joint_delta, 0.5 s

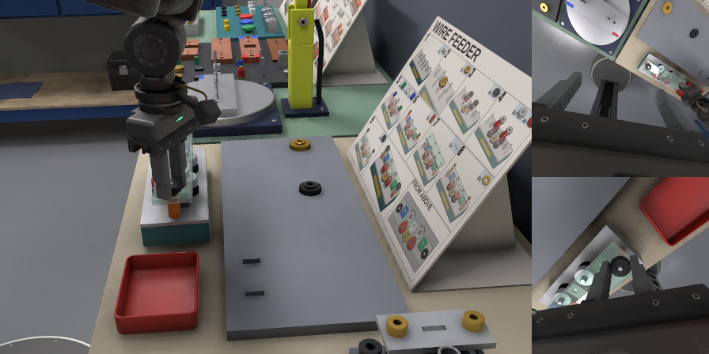R joints 80 61 -104 131 -75 -19 25, 346 -365 98, 0 0 -100, -73 -68 0, 29. L joints 143 -4 -120 95 -50 49 -167, 457 -10 447, 0 0 -100, 0 -100 0, 110. Torso joints 856. Camera 196 -1110 504, 33 82 -47, 93 -38 -2

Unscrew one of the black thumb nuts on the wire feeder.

R490501514498493502102497 L500499500499500500500500
